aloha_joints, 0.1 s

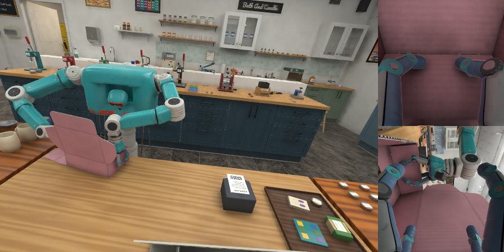R joints 37 63 -76 112 30 33 68, 368 -108 931, 23 97 9, 69 -23 69, 119, tips 0 -66 123, 66 0 123, 0 66 123, -65 0 123. L joints 73 36 -81 98 -103 78 -71, 423 102 835, 0 0 -100, -85 -52 0, 50, tips 0 33 122, 35 0 122, 0 -30 122, -31 0 122. Torso joints 449. Base. Camera 1126 427 1387, -91 2 -41, -2 100 9
[1.276, 0.621, -1.417, 1.711, -1.795, 1.363, -1.239, 0.40, 0.000, 0.033, 0.122, 0.035, 0.000, 0.122, 0.000, -0.030, 0.122, -0.031, 0.000, 0.122, 0.651, 1.097, -1.319, 1.959, 0.526, 0.577, 1.187, 0.94, 0.000, -0.066, 0.123, 0.066, 0.000, 0.123, 0.000, 0.066, 0.123, -0.065, 0.000, 0.123, 0.449, 0.000, 0.000, 0.000]

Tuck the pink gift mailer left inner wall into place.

[1.273, 0.626, -1.419, 1.707, -1.797, 1.360, -1.246, 0.29, 0.000, 0.026, 0.121, 0.024, 0.000, 0.120, 0.000, -0.022, 0.120, -0.022, 0.000, 0.120, 0.646, 1.093, -1.323, 1.950, 0.521, 0.579, 1.182, 1.00, 0.000, -0.073, 0.120, 0.066, 0.000, 0.123, 0.000, 0.066, 0.123, -0.070, 0.000, 0.121, 0.449, 0.000, 0.000, 0.000]
